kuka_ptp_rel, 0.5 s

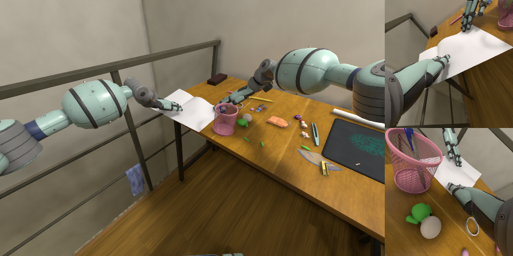R joints 103 27 -124 50 -37 58 121, 694 -227 743, -5 -11 -99, 43 90 -12, 29, tips 55 104 74, 27 143 97, 4 153 102, -17 145 98. L joints 79 29 -78 78 68 -58 19, 678 87 724, 1 0 -100, -85 53 -1, 31, tips 55 -104 74, 27 -143 96, 4 -157 97, -18 -147 95. Torso joints 167. Camera 130 -4 1124, 78 -3 -62, -4 -100 0

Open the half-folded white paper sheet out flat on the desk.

R: PTP_REL {A1 0.14, A2 0.12, A3 -0.04, A4 0.31, A5 -0.06, A6 -0.13, A7 0.11}
R: GRIP(27.1)
R: SET_middle({middle_x -1.0, middle_y 0.0, middle_z -0.5})
L: PTP_REL {A1 0.67, A2 0.16, A3 0.43, A4 0.54, A5 0.32, A6 -0.95, A7 0.17}
L: GRIP(28.9)
L: SET_middle({middle_x -0.1, middle_y 1.5, middle_z 1.5})
